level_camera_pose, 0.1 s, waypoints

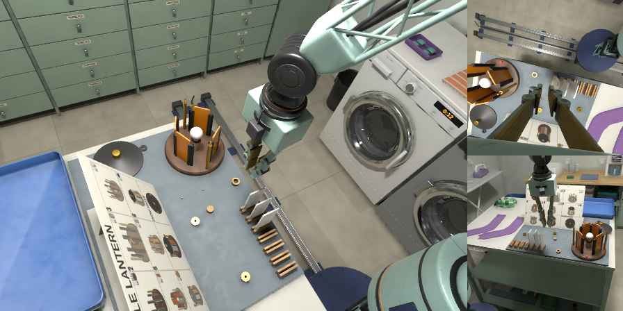R 153 659 425, -2 100 2, 58 3 -82, 18. Camera 1686, 12 82 56, 99 -15 0
R538665356498600502558503418018

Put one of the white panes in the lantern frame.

R543672349500600500549500413018
